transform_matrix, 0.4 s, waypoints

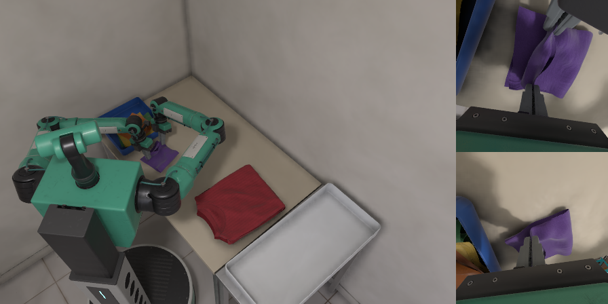R 589 -80 45, -35 0 -94, -57 -79 21, 3. L 492 -28 43, -12 -18 -98, -37 -90 21, 2. Base. Camera -599 -552 1543, 61 7 -79, 11 -99 0
right matrix: 0.746 -0.569 -0.345 0.589 -0.608 -0.794 -0.005 -0.080 -0.272 0.213 -0.938 0.045; gripper: 0.003
left matrix: 0.921 -0.372 -0.116 0.492 -0.388 -0.904 -0.182 -0.028 -0.037 0.212 -0.976 0.043; gripper: 0.002
base: 0.000 0.000 0.000

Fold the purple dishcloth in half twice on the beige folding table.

right matrix: 0.737 -0.557 -0.383 0.595 -0.621 -0.782 -0.056 -0.069 -0.268 0.279 -0.922 0.037; gripper: 0.005
left matrix: 0.924 -0.349 -0.156 0.499 -0.377 -0.896 -0.234 -0.019 -0.058 0.275 -0.960 0.034; gripper: 0.000
